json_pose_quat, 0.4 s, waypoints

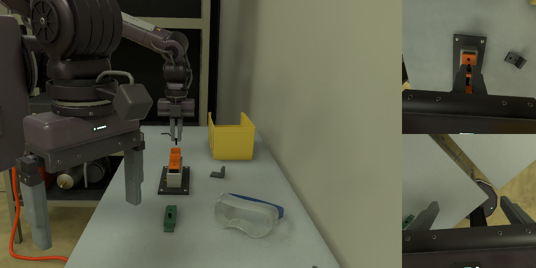R 441 48 254, 0 0 -100, 0 -100 0, 110. L 57 611 128, 0 0 -100, 77 64 0, 9. Base. Camera 751 -150 460, -59 75 -30, 78 62 2
{"right": {"position": [0.441, 0.048, 0.254], "rotation": [0.001, 1.000, 0.000, -0.001], "gripper": 0.110}, "left": {"position": [0.057, 0.611, 0.128], "rotation": [0.002, 0.424, 0.906, -0.001], "gripper": 0.009}, "base": [0.000, 0.000, 0.000]}

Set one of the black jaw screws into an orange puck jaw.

{"right": {"rotation": [0.001, 1.000, 0.000, 0.000]}, "left": {"position": [0.056, 0.610, 0.122], "rotation": [-0.002, 0.424, 0.906, 0.000], "gripper": 0.000}}
